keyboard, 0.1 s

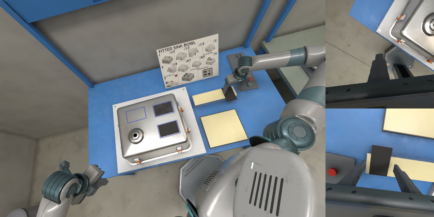R 335 946 516, 0 100 0, -98 0 -21, 86. L -356 709 -32, 0 100 0, 60 0 80, 0. Base. Camera 1018, -12 91 39, 99 13 0

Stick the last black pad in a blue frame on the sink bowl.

R> f9
